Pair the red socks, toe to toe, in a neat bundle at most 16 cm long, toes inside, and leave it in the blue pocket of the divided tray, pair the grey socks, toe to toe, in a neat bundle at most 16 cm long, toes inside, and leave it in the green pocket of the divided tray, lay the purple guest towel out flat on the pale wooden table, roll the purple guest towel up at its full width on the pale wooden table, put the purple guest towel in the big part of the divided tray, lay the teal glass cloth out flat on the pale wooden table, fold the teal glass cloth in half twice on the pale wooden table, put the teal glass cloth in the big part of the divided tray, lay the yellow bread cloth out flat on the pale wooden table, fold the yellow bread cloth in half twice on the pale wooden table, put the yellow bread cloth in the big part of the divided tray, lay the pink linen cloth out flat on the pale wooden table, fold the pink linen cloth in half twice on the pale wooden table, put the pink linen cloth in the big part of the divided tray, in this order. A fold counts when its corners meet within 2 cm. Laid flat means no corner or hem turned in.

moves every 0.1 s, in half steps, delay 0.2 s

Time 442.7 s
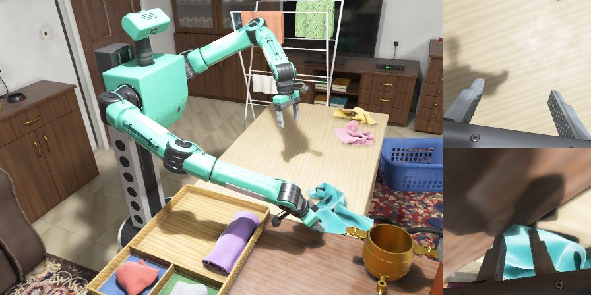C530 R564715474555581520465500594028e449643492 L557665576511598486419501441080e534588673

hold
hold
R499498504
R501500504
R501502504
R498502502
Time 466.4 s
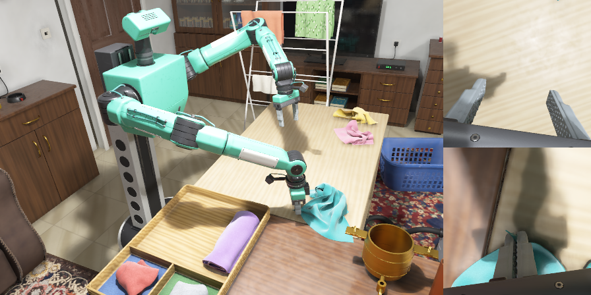C530 R550711494512599499504500600002e455621496 L556664579512598482418500443073e533588679

R494436518501492484500 L485496526491508494500
R492430520501492485500 L485496528489508494500
R491424524501494487500 L483496526486508493500
R489418527501496487500 L481496527486510493497e492510551
R488418529501496487500e471450490 L480498529486512493500e491512553
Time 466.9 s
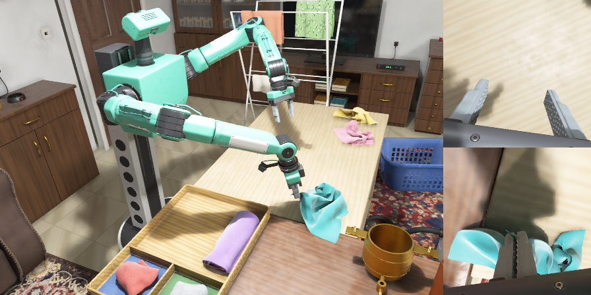C530 R549694498526597501497500600002e446608489 L553663586516595472414499449070e532589693

R484418530501496487500e470448492 L478496529486512493500e489516555
R479416537501496487500 L476496530485512495500e489520555
R472412543501496487500 L473494528485512495496
R471412547502496489500 L471492527484512493500
R469416547502496489500 L469492525486512493500
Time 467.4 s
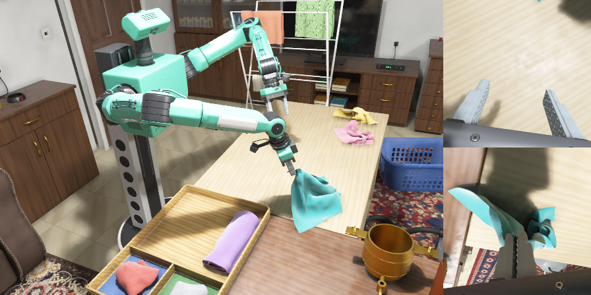C530 R545673506537593502494500600002e436593486 L548663593518589458409498459063e529593708

R469416546502494489500 L468492523487512495500
R470414541501494487500 L470494521485512495497
R470416539501496487500 L467494519484512493500
R468418542500496490500 L465494518484512493500
R468420544500494490500e468464505 L465496516485514495500
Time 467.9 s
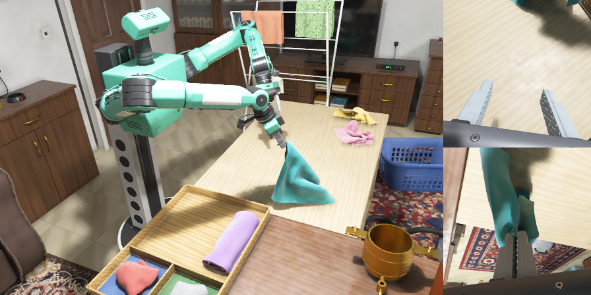C530 R538651518547588505490500599002e425582485 L541661599517581444405499469060e524600722

R469422546502494489500e469466507 L464498514483514497500
R468422544502494489500e466470505 L463500510483514497500
R468420540502494491500e468474503 L463502508483512497500e482524532
R466422540502494491500e468474503 L463506508483512497500e482522530
R462424543502494489500 L461508508483514497500
